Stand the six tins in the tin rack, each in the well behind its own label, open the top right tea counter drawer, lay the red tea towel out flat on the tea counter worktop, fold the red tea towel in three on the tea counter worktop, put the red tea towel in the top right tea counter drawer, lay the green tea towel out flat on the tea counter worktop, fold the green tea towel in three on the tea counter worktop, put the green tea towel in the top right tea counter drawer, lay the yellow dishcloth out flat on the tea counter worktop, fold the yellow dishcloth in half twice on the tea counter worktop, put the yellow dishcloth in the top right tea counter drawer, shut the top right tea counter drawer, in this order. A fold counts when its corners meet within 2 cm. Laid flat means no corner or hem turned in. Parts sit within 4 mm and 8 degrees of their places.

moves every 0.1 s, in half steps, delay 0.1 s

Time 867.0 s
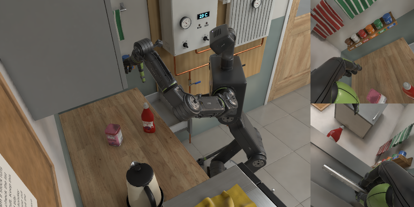C539 R516804610421537451468407480000t515544623i521552625m504548622r488548621l472557610e607769603 L461655498496600506565507425096t515512623i521394624m504394625r487393622l472396602e516657433

R514494504
R516494505
R516494505
R516494505
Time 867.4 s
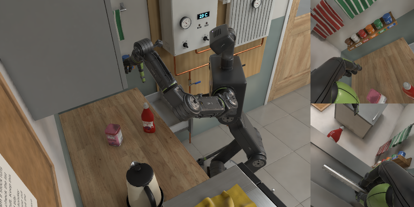C539 R518804611421537451468407480000t515544623i521552625m504548622r488548621l472557610e609768603 L461655498496600506565507425096t515512623i521394624m504394625r487393622l472396602e516657433

R516494505
R516494505
R516494505
R516494505
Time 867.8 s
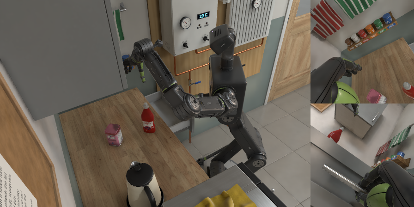C539 R521804612421537451468407480000t515544623i521552625m504548622r488548621l472557610e610768604 L461655498496600506565507425096t515512623i521394624m504394625r487393622l472396602e516657433

R516494505
R514494504
R514494504
R516494505
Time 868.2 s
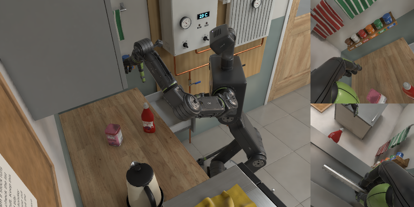C539 R523804613421537451468407480000t515544623i521552625m504548622r488548621l472557610e611768604 L461655498496600506565507425096t515512623i521394624m504394625r487393622l472396602e516657433

R516494505
R516494505
R516494505
R516494505
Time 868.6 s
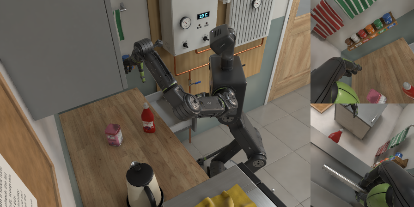C539 R525804614421537451468407480000t515544623i521552625m504548622r488548621l472557610e612767605 L461655498496600506565507425096t515512623i521394624m504394625r487393622l472396602e516657433

R516494505
R514494504
R514494504
R516494505
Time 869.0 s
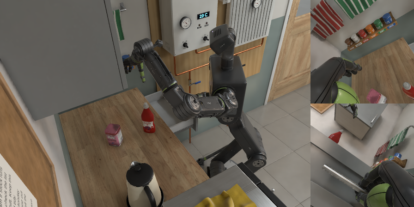C539 R527804615421537451468407480000t515544623i521552625m504548622r488548621l472557610e613767605 L461655498496600506565507425096t515512623i521394624m504394625r487393622l472396602e516657433

R516494505
R516494505
R516494505
R516496505
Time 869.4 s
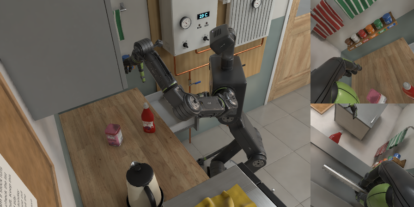C539 R530804617421537451468407480000t515544623i521552625m504548622r488548621l472557610e613766605 L461655498496600506565507425096t515512623i521394624m504394625r487393622l472396602e516657433

R514496504
R514494504
R516494505
R516494505
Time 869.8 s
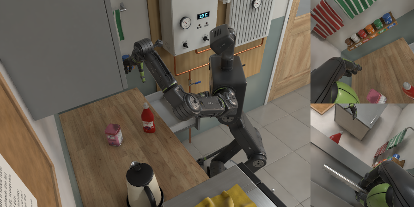C539 R532804618421537451468407480000t515544623i521552625m504548622r488548621l472557610e614765606 L461655498496600506565507425096t515512623i521394624m504394625r487393622l472396602e516657433

R516494505
R516494505
R516496505
R516496505
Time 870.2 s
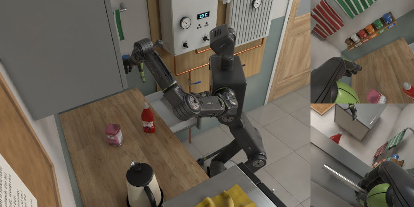C539 R534804619421537451468407480000t515544623i521552625m504548622r488548621l472557610e615765606 L461655498496600506565507425096t515512623i521394624m504394625r487393622l472396602e516657433

R516494505
R516494505
R516496505i498477488r501495497
R516496505
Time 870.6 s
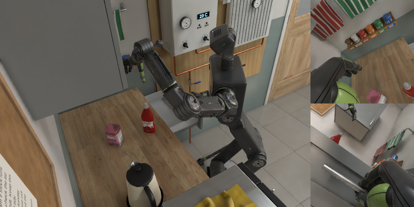C539 R536804620421537451468407480000t515544623i521552625m504548622r488548621l472557610e616765607 L461655498496600506565507425096t515512623i521394624m504394625r487393622l472396602e516657433

R516494505i498477488
R516494505t507540474r501496498
R516494505
R516494505
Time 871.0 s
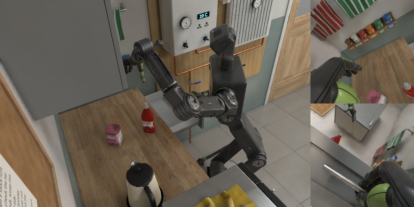C539 R539804621422537451468407480000t515544623i521552625m504548622r488548621l472557610e617764607 L461655498496600506565507425096t515512623i521394624m504394625r487393622l472396602e516657433

R516494505500502500500
R514494504
R514494504
R516494505
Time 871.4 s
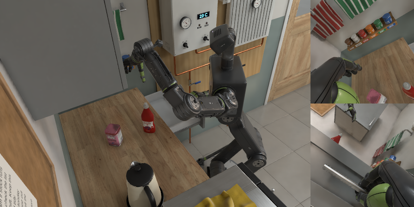C539 R541804622421537451468407480000t515544623i521552625m504548622r488548621l472557610e617764607 L461655498496600506565507425096t515512623i521394624m504394625r487393622l472396602e516657433

R516494505
R516494505
R516494505
R516494505
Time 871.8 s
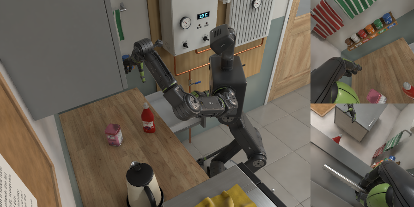C539 R543804623421537451468407480000t515544623i521552625m504548622r488548621l472557610e618763608 L461655498496600506565507425096t515512623i521394624m504394625r487393622l472396602e516657433

R516494505
R516494505
R516494505
R517494503
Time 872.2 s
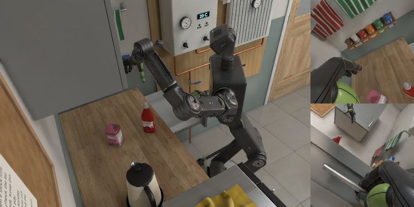C539 R545804624421537451468407480000t515544623i521552625m504548622r488548621l472557610e619763609 L461655498496600506565507425096t515512623i521394624m504394625r487393622l472396602e516657433

R517496503
R516496505
R516494505
R517494503
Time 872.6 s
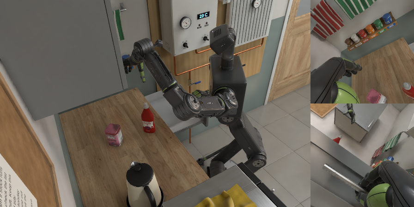C539 R547804625421537451468407480000t515544623i521552625m504548622r488548621l472557610e619762609 L461655498496600506565507425096t515512623i521394624m504394625r487393622l472396602e516657433

R517494503
R516496505
R516496505
R517494503
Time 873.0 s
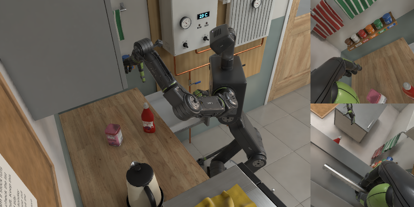C539 R550804627421537451468407480000t515544623i521552625m504548622r488548621l472557610e619762610 L461655498496600506565507425096t515512623i521394624m504394625r487393622l472396602e516657433

R517494503
R516494505
R516494505
R517494503
